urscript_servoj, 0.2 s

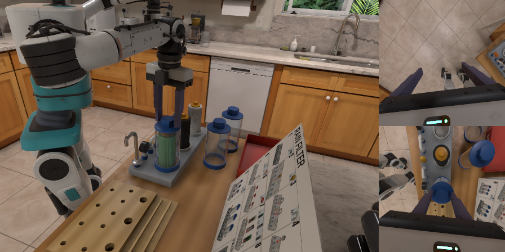R joints 129 83 -120 120 99 -96 -3, 350 -388 203, -1 0 -100, 63 -78 -1, 58. L joints 118 48 -101 96 -70 98 -120, 460 252 295, 0 0 -100, 21 -98 0, 128. Torso joints 397. Base. Camera 163 -1021 536, 33 82 -47, 93 -35 5
servoj([2.2539, 1.4509, -2.0883, 2.0890, 1.7233, -1.6791, -0.0510]) # right
rq_move(139) # right
servoj([2.0679, 0.8420, -1.7629, 1.6829, -1.2256, 1.7113, -2.0972]) # left
rq_move(0) # left
set_torso([0.397])
set_base([0.000, 0.000, 0.0000])

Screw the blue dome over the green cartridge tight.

servoj([2.2503, 1.4502, -2.0844, 2.0889, 1.7234, -1.6801, -0.0873]) # right
rq_move(218) # right
set_base([0.000, 0.000, -0.0004])
